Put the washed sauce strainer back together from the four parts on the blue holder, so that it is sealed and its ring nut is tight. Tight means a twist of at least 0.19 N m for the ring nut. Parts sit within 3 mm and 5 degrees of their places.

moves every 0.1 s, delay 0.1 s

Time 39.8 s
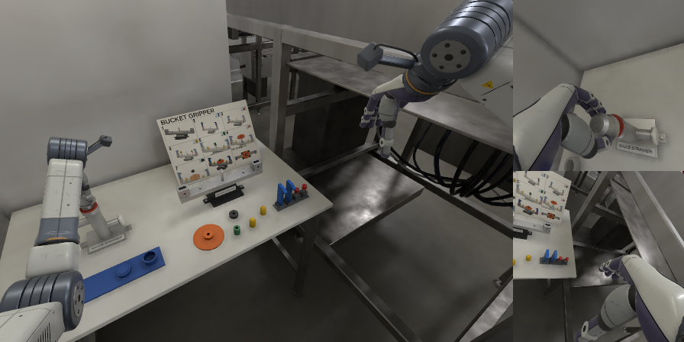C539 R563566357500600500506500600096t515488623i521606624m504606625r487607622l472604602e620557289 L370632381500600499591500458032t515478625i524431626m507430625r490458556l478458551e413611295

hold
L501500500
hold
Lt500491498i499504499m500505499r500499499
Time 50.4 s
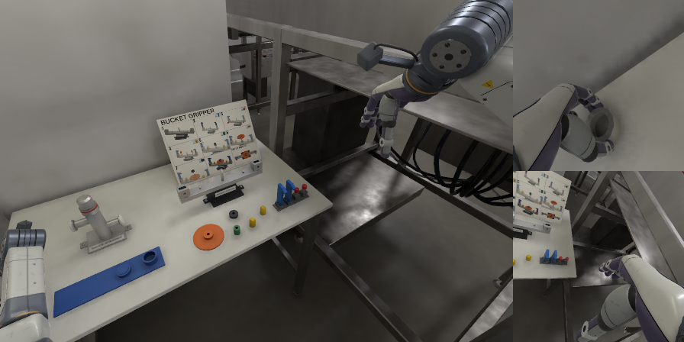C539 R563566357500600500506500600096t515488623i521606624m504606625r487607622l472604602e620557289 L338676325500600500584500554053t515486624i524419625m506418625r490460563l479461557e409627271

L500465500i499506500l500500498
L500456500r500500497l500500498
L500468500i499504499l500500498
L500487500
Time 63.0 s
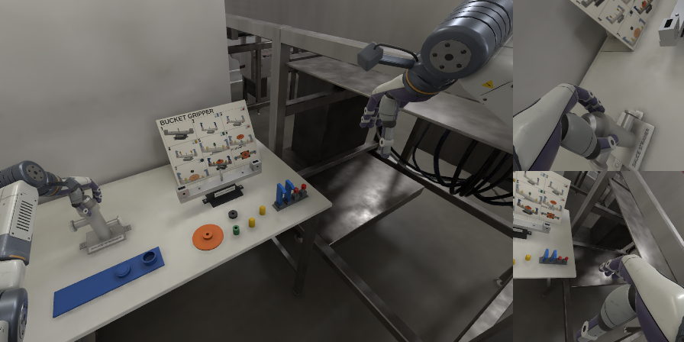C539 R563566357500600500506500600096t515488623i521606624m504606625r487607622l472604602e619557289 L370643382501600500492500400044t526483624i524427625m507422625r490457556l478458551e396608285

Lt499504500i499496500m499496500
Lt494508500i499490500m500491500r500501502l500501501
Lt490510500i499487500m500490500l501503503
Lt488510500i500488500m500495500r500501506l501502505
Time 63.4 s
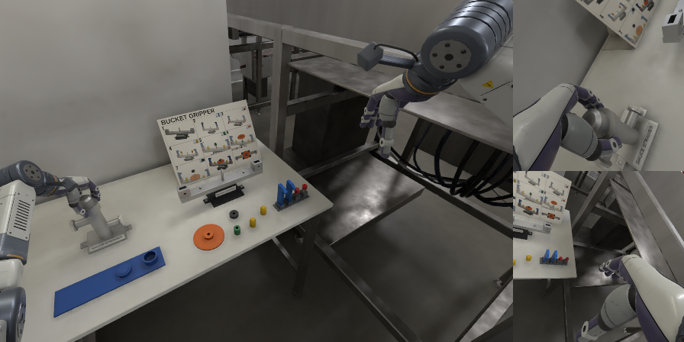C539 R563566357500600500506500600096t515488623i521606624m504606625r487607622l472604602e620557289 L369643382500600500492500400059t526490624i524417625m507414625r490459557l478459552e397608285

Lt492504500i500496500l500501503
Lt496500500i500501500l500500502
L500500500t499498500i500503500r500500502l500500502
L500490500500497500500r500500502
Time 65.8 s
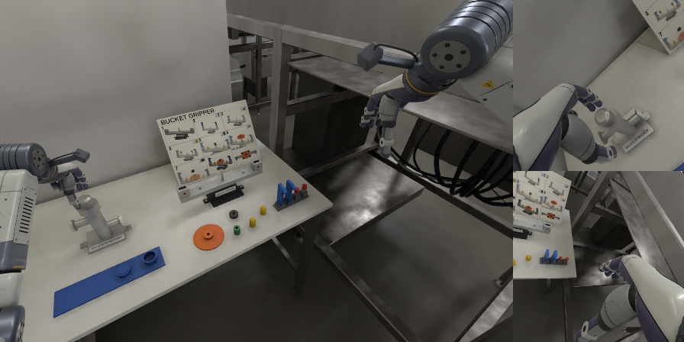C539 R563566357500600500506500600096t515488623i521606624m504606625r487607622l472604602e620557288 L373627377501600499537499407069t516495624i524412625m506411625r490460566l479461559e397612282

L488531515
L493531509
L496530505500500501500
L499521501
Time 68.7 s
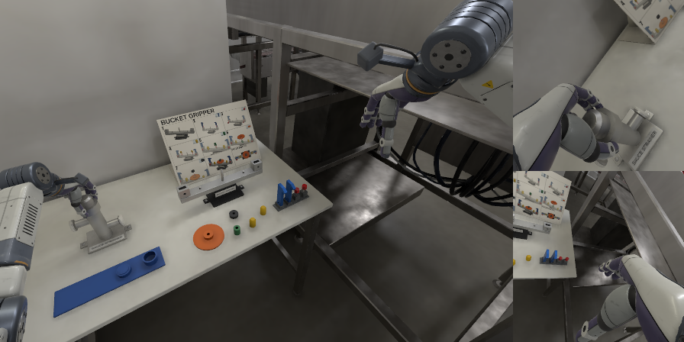C539 R563566357500600500506500600096t515488623i521606624m504606625r487607622l472604602e620557289 L369643383499600500513500401057t521492625i523420625m505422626r490459558l478460553e397610283

Lt496506500i501493500r500502503l501502503
Lt495501500m501493500r500501506l501501505
L500498499t496498500
L500480499500497500500l500499503
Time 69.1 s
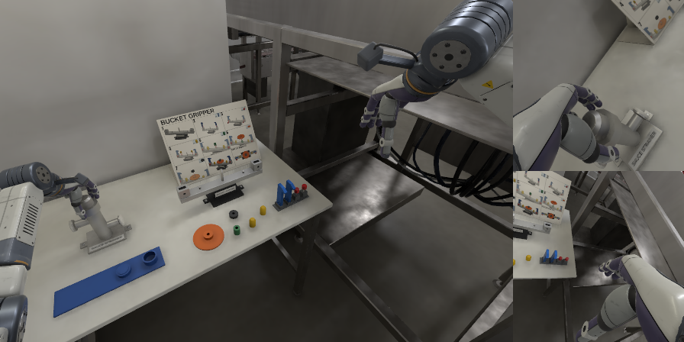C539 R563566357500600500506500600096t515488623i521606624m504606625r487607622l472604602e620557289 L369643383500600500512500401071t517497625i524412625m506411626r491461563l479462557e397610283

L500458499500493500500r500500502
L504446495500491500500l500500501
L510450488499491500500l500500501
L518461477499492500500
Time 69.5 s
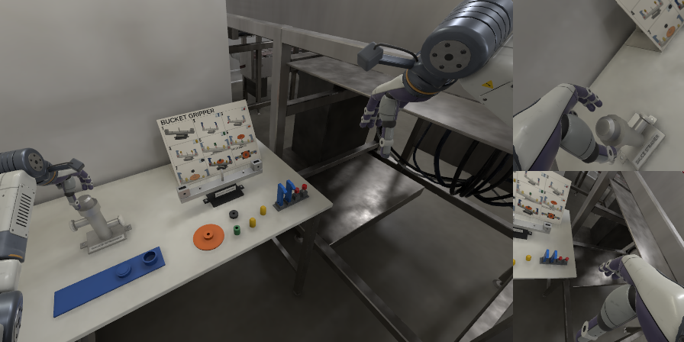C539 R563566357500600500506500600096t515488623i521606624m504606625r487607622l472604602e620557289 L370627381500600500521500402069t515496625i524412625m506411626r491460566l479461559e395607283

L525470468500492499500
L532477460500492499500e502519480
L533480459499491500500
L524488471499494500500
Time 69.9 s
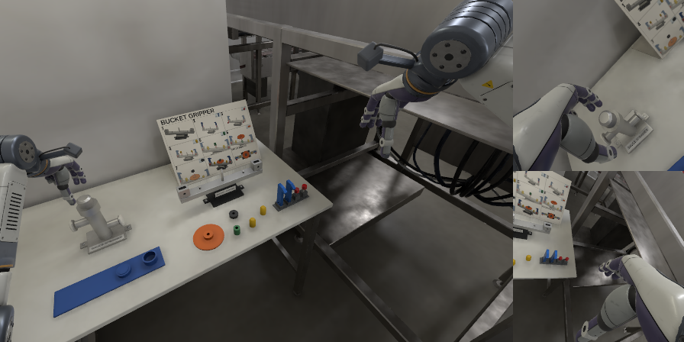C539 R563566357500600500506500600096t515488623i521606624m504606625r487607622l472604602e620557289 L380615368500600501533501405069t515495625i524412625m506411626r491460566l479461560e395614276

L510495487
hold
hold
hold
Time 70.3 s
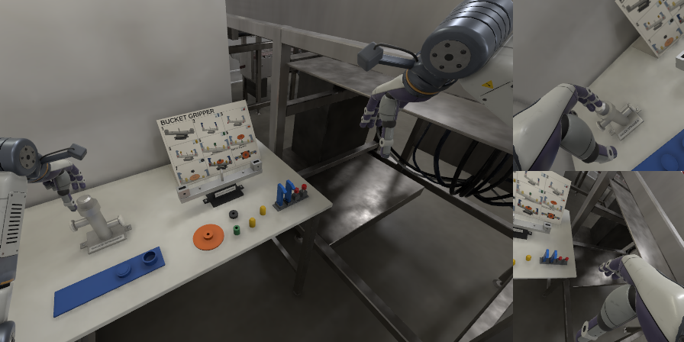C539 R563566357500600500506500600096t515488623i521606624m504606625r487607622l472604602e620557289 L384613363500600500536500407069t515495625i524412625m506411626r491460566l479461560e395615275

hold
hold
L501500500
L501500500
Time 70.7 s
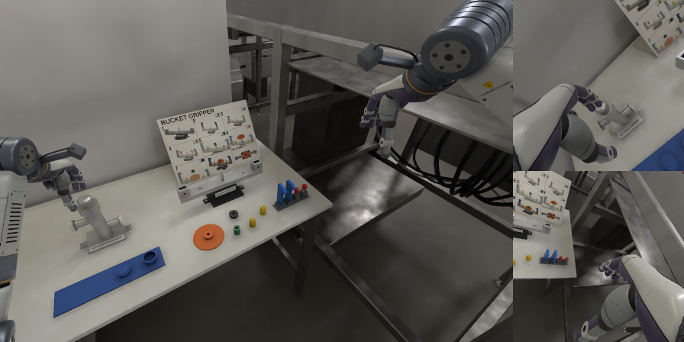C539 R563566357500600500506500600096t515488623i521606624m504606625r487607622l472604602e620557289 L384613363500600500536500407069t515495625i524412625m506411626r491460566l479461560e395615275

hold
hold
hold
hold
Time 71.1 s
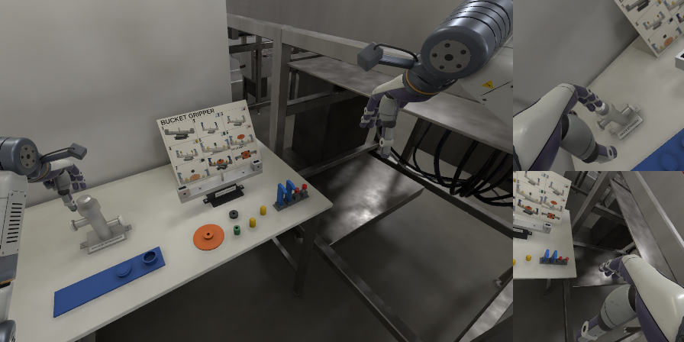C539 R563566357500600500506500600096t515488623i521606624m504606625r487607622l472604602e620557289 L385613363500600500536500407069t515495625i524412625m506411626r491460566l479461560e395615275

hold
hold
hold
hold
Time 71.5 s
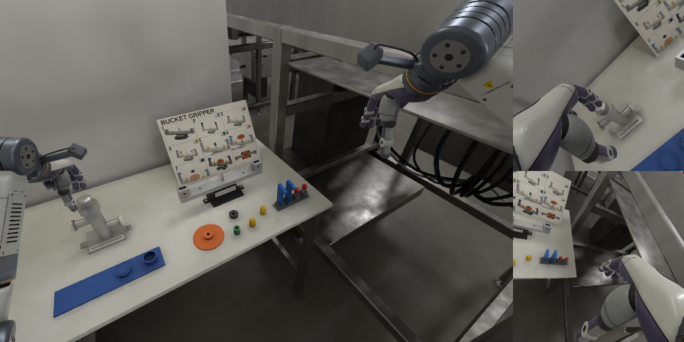C539 R563566357500600500506500600096t515488623i521606624m504606625r487607622l472604602e620557289 L385613363500600500536500407069t515495625i524412625m506411626r491460566l479461560e395615275

hold
hold
hold
hold
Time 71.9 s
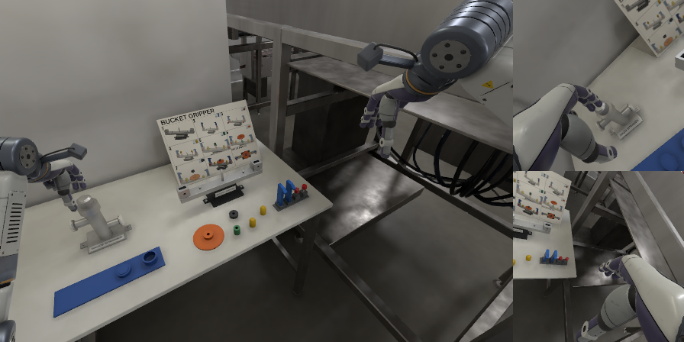C539 R563566357500600500506500600096t515488623i521606624m504606625r487607622l472604602e620557289 L385613363500600500536500407069t515495625i524412625m506411626r491460566l479461560e395615275

done
